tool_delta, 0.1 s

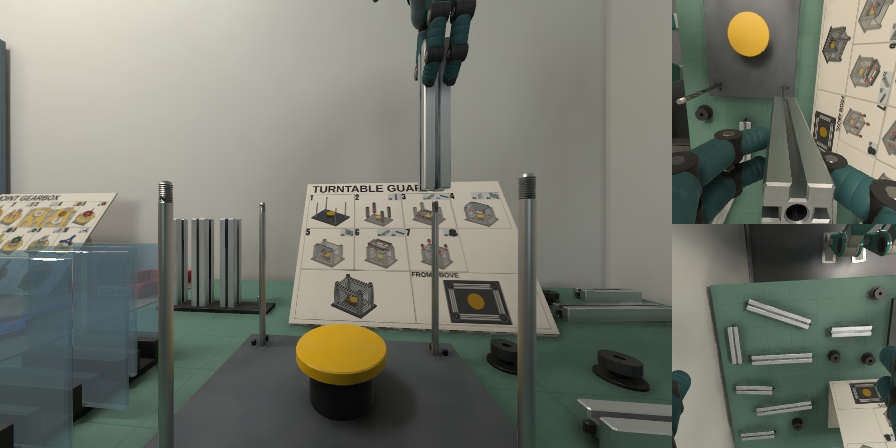R 451 -256 71, 0 100 0, -100 0 10, 126, tips 0 -75 146, 12 74 147, -12 74 147. L 119 -172 270, 1 100 3, 9 -3 100, 16, tips 0 17 145, 12 -16 146, -12 -17 146. Base. Head 6 0. Camera 173, 0 0 100, 100 0 0

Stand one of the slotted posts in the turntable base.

R500500500 L500499505500500500485t500477488i500518492m500518492 B500500500
